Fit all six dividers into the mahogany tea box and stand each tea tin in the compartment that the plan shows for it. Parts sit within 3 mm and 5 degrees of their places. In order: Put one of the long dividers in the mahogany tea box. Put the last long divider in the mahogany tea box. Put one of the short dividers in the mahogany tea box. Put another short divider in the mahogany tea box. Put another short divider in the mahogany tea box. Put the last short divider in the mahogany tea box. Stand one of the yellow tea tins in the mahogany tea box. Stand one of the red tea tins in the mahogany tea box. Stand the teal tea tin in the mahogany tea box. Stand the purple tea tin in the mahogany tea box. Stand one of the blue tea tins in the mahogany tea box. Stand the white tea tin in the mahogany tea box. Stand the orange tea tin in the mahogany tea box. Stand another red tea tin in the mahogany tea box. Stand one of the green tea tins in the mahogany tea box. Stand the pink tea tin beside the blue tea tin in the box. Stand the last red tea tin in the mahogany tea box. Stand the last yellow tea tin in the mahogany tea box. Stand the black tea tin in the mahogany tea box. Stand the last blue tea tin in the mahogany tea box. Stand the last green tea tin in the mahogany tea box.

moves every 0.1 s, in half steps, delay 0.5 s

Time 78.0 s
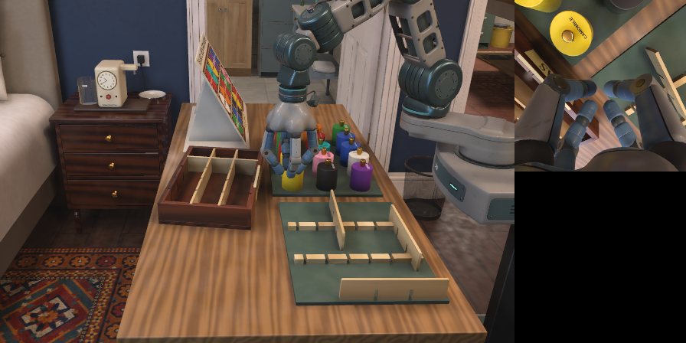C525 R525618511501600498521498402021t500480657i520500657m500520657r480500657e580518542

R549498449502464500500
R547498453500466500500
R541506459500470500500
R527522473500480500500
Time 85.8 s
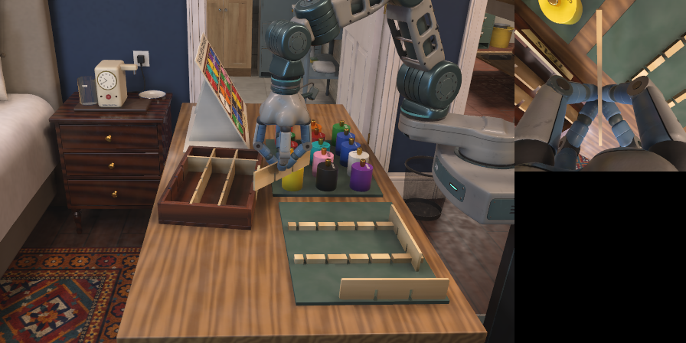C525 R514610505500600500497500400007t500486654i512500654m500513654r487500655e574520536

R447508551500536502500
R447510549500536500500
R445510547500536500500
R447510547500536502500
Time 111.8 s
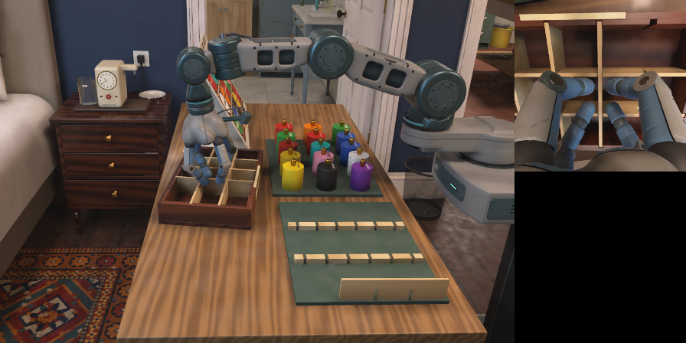C525 R479626521514599501423511437030t500476657i524500657m500525657r476500657e541554529

R562476432500498502500
R566484428500496500500
R566490428500496500500
R566496428498496500500
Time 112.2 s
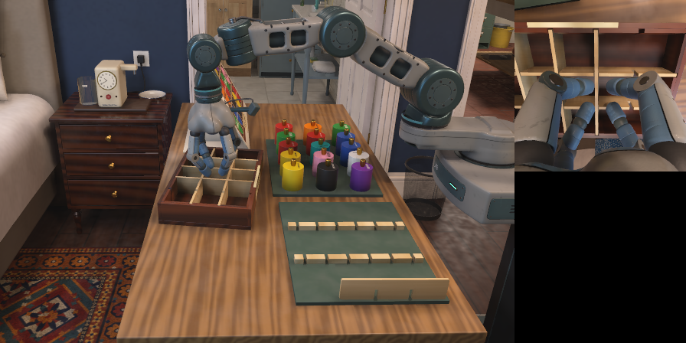C525 R483619517508600501423506436031t500475657i525500657m500525658r475500657e548541529

R568498426
R570500426500498500500
R568502426500496502500
R568502426
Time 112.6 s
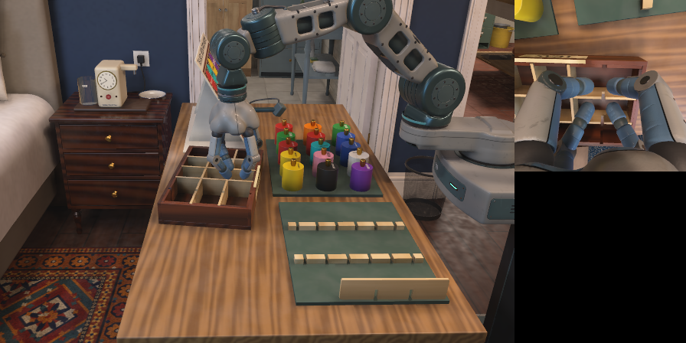C525 R496615502506600501425505434031t500475657i525500657m500525657r475500657e558530523

R566502426500498500500
R566502426500496500500
R568502426498496502500
R570502426498496502500
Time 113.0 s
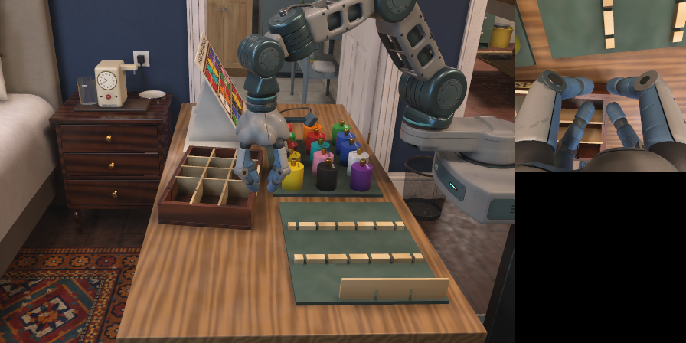C525 R511615486504600501426504433031t500475657i525500657m500525657r475500657e568523517

R568502424
R568502424500496500500
R568502426
R566502428500496502500
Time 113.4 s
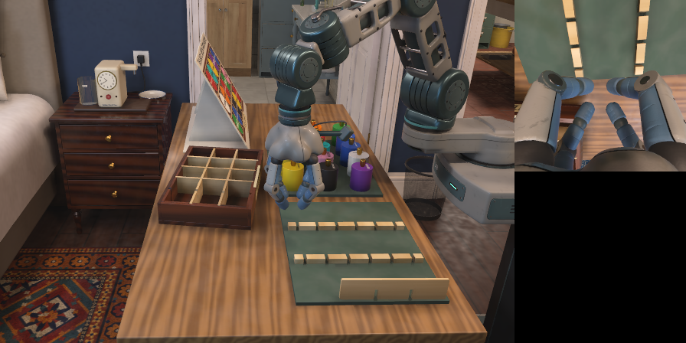C525 R525616471503600501428503431031t500475657i525500657m500525657r475500657e575520510

R566502426
R568502426498498502500
R568504428498496502500
R562504432
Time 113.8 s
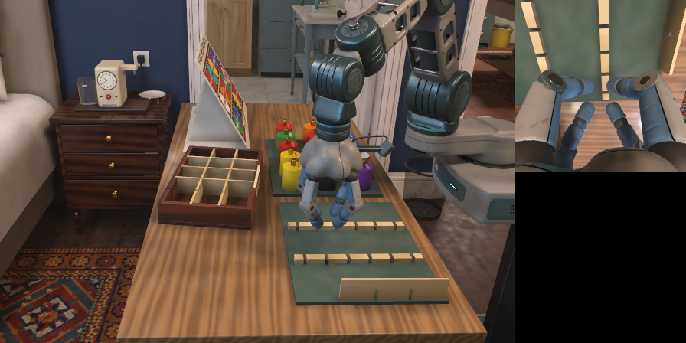C525 R540616455502600501429502429031t500475657i525500657m500525657r475500657e582519502

R556508437500498500500
R541518455500498500500
R523528477
R508532494
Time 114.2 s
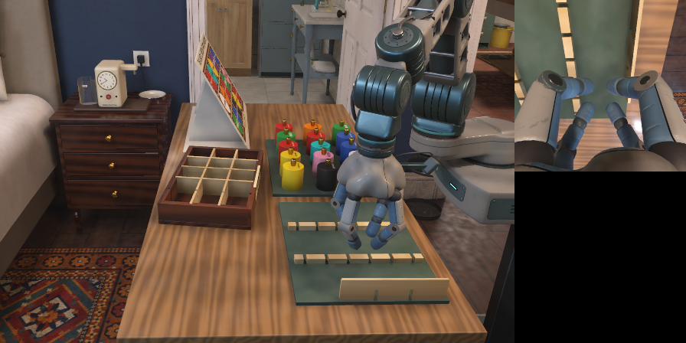C525 R554617439500600500431500428031t500475657i525500657m500525657r475500657e588519493

R502528498
R500514500
R500504500
R500500502
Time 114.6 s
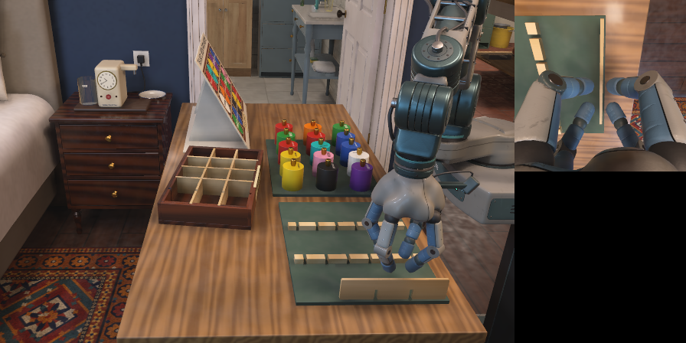C525 R563621429500600501432501427031t500475657i525500657m500525657r475500657e591521486

hold
hold
R500504502
R498510502
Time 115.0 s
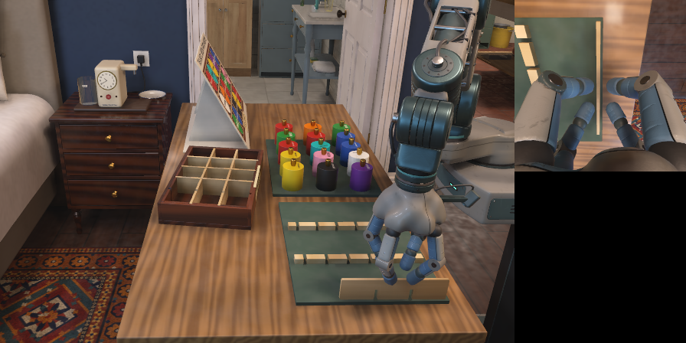C525 R564624429500600500432500427031t500475657i525500657m500525657r475500657e591522484

R498516502
R498518502
R498520502498500500500
R498520502
R500516502
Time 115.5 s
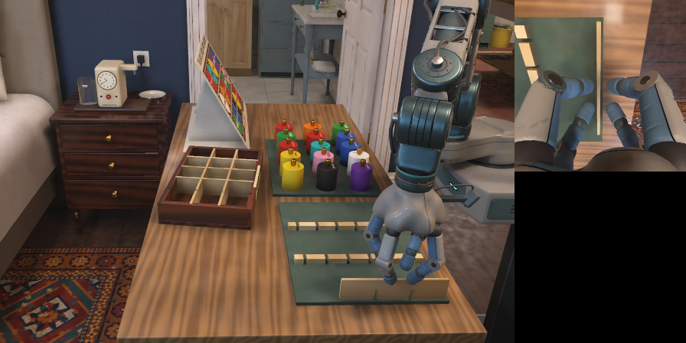C525 R564625429500600500432500427031t500475657i525500657m500525657r475500657e590522484

R500512500
R500506500
hold
hold
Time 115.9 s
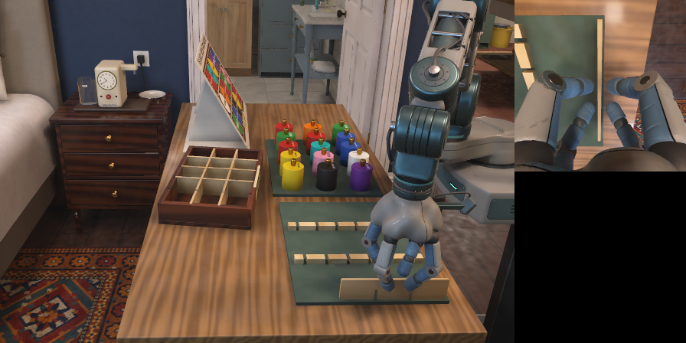C525 R563630429500600500432500427031t500475657i525500657m500525657r475500657e589523483

Rt500504500i496500500m500496500r504500500
hold
Rt500504500r504500500
Rt500504500i496500500m500496500r504500500
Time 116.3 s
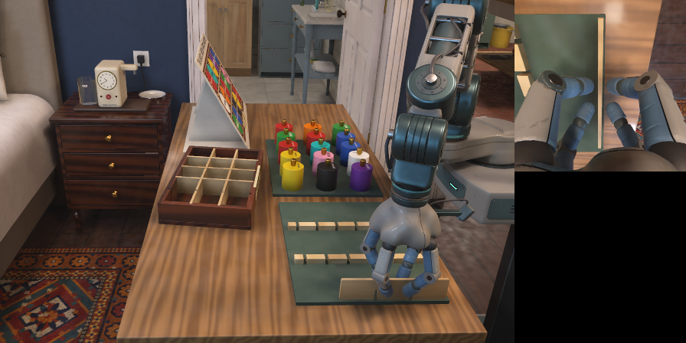C525 R563631429500600500432500427031t500475657i525500657m500525657r475500657e589524482

Rt500502499i497500499m500497499r503500499
Rt500507497i490500495m500490495r510500495
Rt500502499i497500499m500497499r503500499
Rt500507497i490500495m500490495r511500495
Rt500510495i484500492m500484492r516500492
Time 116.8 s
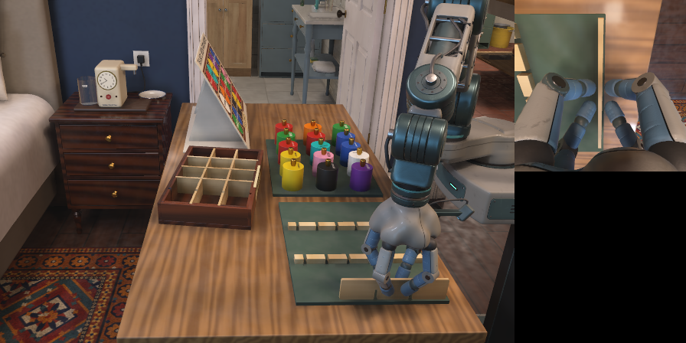C525 R563631429500600500432500427022t500480657i520500657m500521657r480500657e589524482

Rt500512494i482500490m500482490r518500490
Rt500510495
Ri485500491
hold
hold
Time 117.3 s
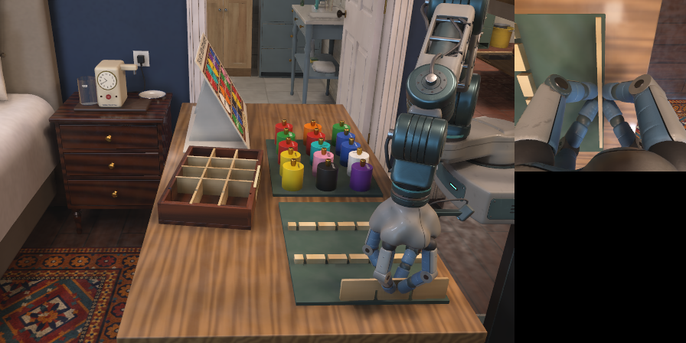C525 R563631429500600500432500427011t500485655i514500654m500515654r486500655e589524482

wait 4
R500496500
R500490500
R500484500
R500478500
R500470500
R500462500
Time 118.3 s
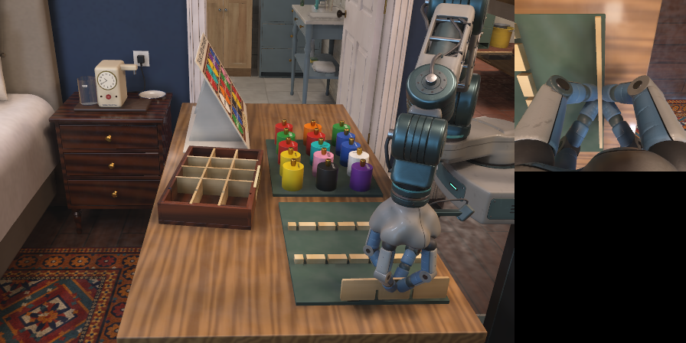C525 R563631429500600500432500427008t500486654i513500654m500513654r487500654e589524482

R500454502
R500452500
R500460500
R500470500
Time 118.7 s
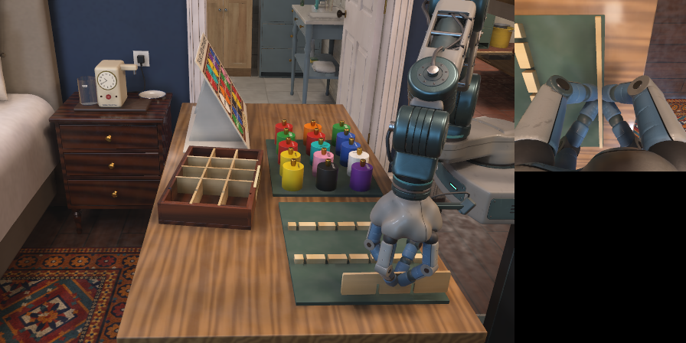C525 R563626429500600500432500427008t500486654i513500654m500513654r487500654e590522484

R500484500
hold
hold
R486500512
